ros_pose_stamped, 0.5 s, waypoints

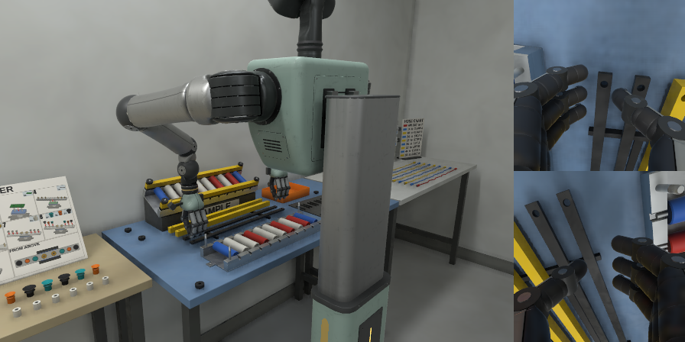R 493 -360 107, -3 1 -100, -98 18 3, 25, tips 0 -21 145, 23 21 147, 0 21 147, -23 20 147. L 495 85 61, -7 0 -100, 100 4 -7, 24, tips 0 22 145, 23 -20 147, 0 -20 147, -23 -20 147. Base. Camera -538 745 579, 70 -67 -23, -69 -73 0
right_pose: {position: {x: 0.4929, y: -0.3598, z: 0.1066}, orientation: {x: 0.639, y: -0.769, z: -0.014, w: 0.009}}
right_gripper: {position: 0.0247}
right_thumb: {thumb_x: 0.0000, thumb_y: -0.0214, thumb_z: 0.1446}
right_index: {index_x: 0.0230, index_y: 0.0206, index_z: 0.1465}
right_middle: {middle_x: 0.0000, middle_y: 0.0209, middle_z: 0.1466}
right_ring: {ring_x: -0.0230, ring_y: 0.0203, ring_z: 0.1466}
left_pose: {position: {x: 0.4953, y: 0.0851, z: 0.0614}, orientation: {x: -0.693, y: -0.721, z: 0.022, w: 0.027}}
left_gripper: {position: 0.0239}
left_thumb: {thumb_x: 0.0000, thumb_y: 0.0216, thumb_z: 0.1447}
left_index: {index_x: 0.0230, index_y: -0.0200, index_z: 0.1465}
left_middle: {middle_x: 0.0000, middle_y: -0.0200, middle_z: 0.1465}
left_ring: {ring_x: -0.0230, ring_y: -0.0200, ring_z: 0.1465}
base: {forward: 0.0000, left: 0.0000, turn_left: 0.000}

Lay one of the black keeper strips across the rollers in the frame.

right_pose: {position: {x: 0.5157, y: -0.4265, z: 0.0591}, orientation: {x: 0.720, y: -0.694, z: -0.021, w: 0.021}}
right_gripper: {position: 0.0249}
right_thumb: {thumb_x: 0.0000, thumb_y: -0.0221, thumb_z: 0.1444}
right_index: {index_x: 0.0230, index_y: 0.0212, index_z: 0.1460}
right_middle: {middle_x: 0.0000, middle_y: 0.0215, middle_z: 0.1466}
right_ring: {ring_x: -0.0230, ring_y: 0.0205, ring_z: 0.1469}
left_pose: {position: {x: 0.4953, y: 0.0851, z: 0.0607}, orientation: {x: -0.693, y: -0.720, z: 0.021, w: 0.023}}
left_gripper: {position: 0.0245}
left_thumb: {thumb_x: 0.0000, thumb_y: 0.0220, thumb_z: 0.1448}
left_index: {index_x: 0.0230, index_y: -0.0203, index_z: 0.1466}
left_middle: {middle_x: 0.0000, middle_y: -0.0203, middle_z: 0.1466}
left_ring: {ring_x: -0.0230, ring_y: -0.0203, ring_z: 0.1466}
base: {forward: 0.0000, left: -0.0001, turn_left: 0.000}
